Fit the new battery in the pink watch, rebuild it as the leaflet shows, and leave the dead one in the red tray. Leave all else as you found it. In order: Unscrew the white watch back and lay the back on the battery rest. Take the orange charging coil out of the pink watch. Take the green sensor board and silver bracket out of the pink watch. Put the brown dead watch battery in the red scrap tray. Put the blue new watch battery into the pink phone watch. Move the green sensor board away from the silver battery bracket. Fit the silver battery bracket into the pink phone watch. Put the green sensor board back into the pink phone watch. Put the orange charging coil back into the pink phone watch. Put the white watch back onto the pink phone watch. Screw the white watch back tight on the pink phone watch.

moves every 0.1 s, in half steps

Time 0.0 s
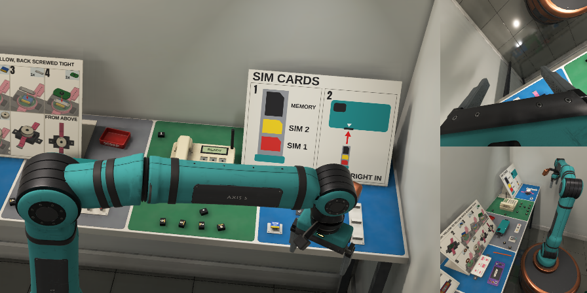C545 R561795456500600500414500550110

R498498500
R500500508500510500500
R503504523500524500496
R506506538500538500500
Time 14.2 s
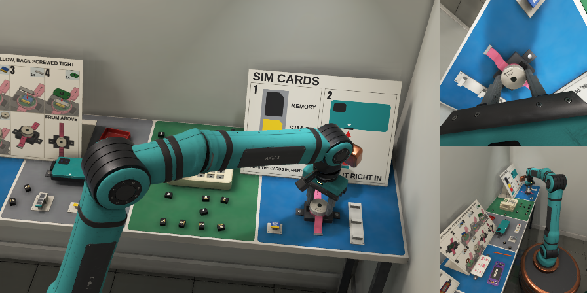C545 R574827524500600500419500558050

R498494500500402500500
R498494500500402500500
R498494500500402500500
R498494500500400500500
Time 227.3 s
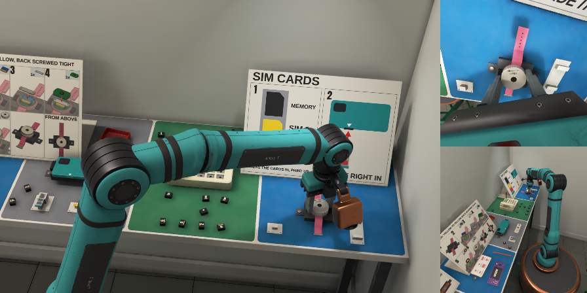C545 R574827523500600501595499531049

hold
hold
hold
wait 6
R498498498500508502500
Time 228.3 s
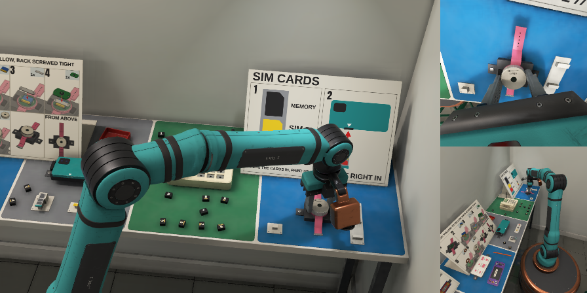C545 R574827523500600501596500527049

R498498498500516502500
R498498498500522500500
R498498498500524500500
R498498498500524502500
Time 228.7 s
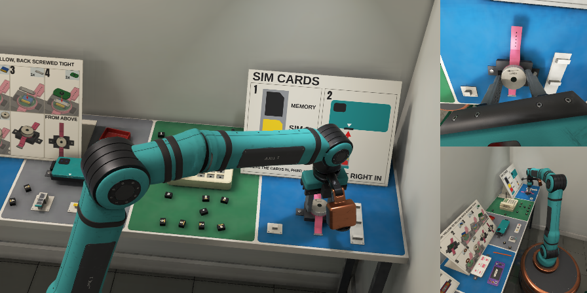C545 R574827523500600501598499517049

R498498498500524502500
R498498498500528500500
R498498500500528500504
R498498500
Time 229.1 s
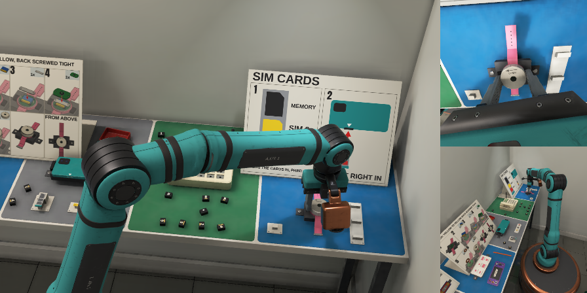C545 R574827523500600500600500507050

hold
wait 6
R498498500500504500500
hold
hold
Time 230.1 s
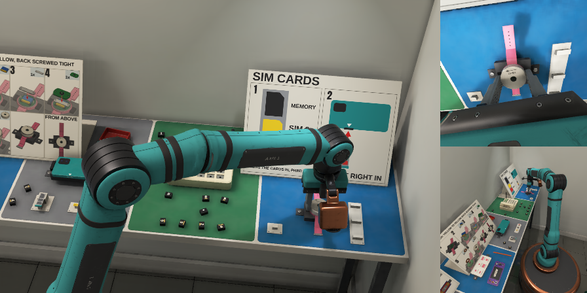C545 R574827523500600500600500501050

R498498500500506500490
R498498500500508500500
R498498500500514500500
R498498500500518500500
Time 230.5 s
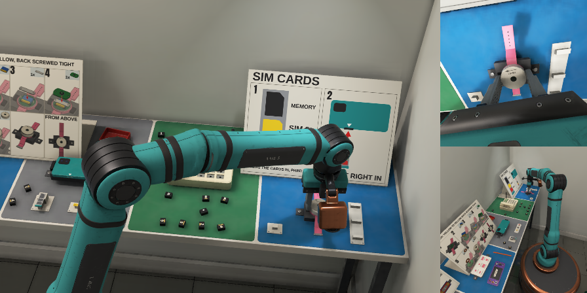C545 R574827523500600500600500500050

R498498500500522500500
R498498500500524500500
R498498500500524500500
R498498500500522500500
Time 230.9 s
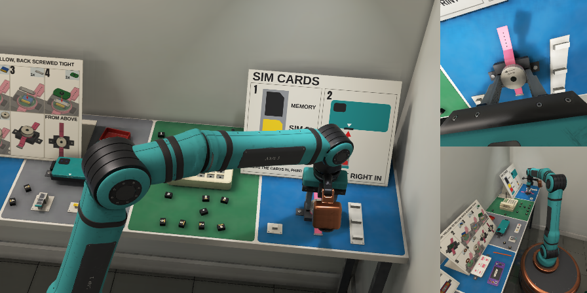C545 R573828523500600500599500488050

R498498500500516500500
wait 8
R498496500500506500517
hold
hold
hold
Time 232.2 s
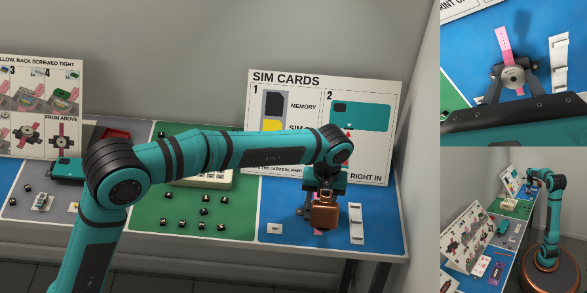C545 R573828523500600500599500484049

hold
hold
hold
R498492500
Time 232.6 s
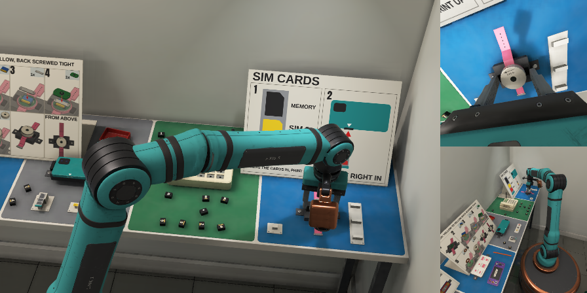C545 R574827523500600500598500482066

R498486500
R498474500
R498464500
R497456497
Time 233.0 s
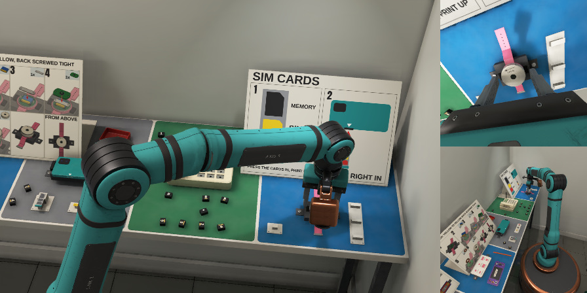C545 R574824523500600500598500482066

R497448495
R497434487
R495418478
R493408466
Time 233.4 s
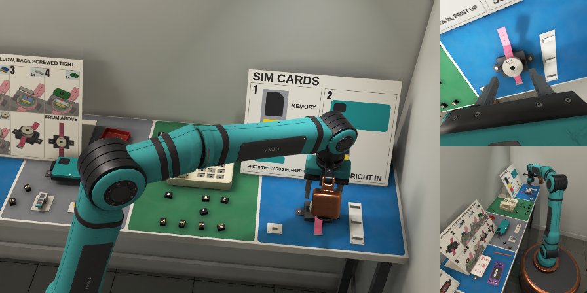C545 R574814522500600500598500482066

R492408455
R490414444
R490422436
R491436439
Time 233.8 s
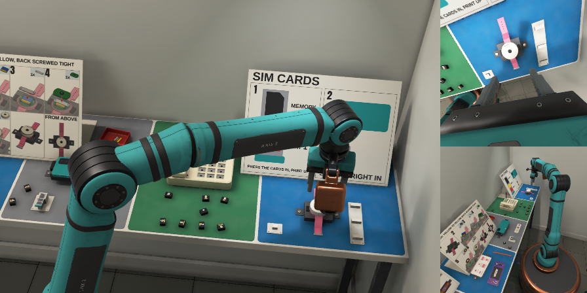C545 R573799513500600500598500482066

R491452449
R495472468
R495486485
hold
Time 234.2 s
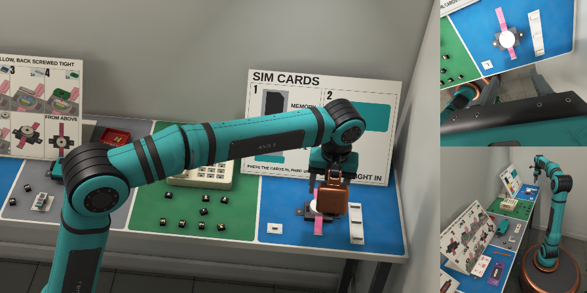C545 R572794506500600500598500482066

hold
hold
hold
hold
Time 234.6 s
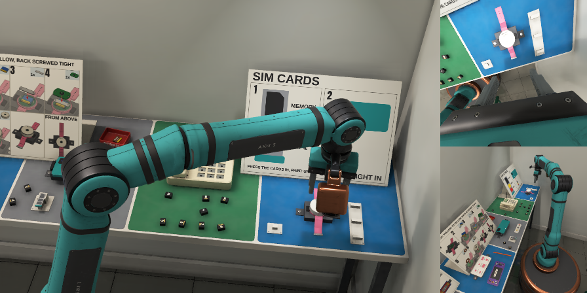C545 R572793506500600500598500482066

hold
hold
hold
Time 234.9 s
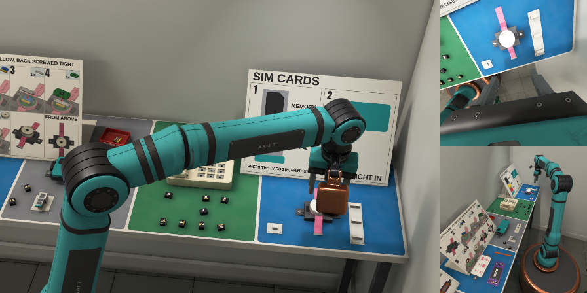C545 R572793506500600500598500482066

hold
hold
hold
hold
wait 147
done
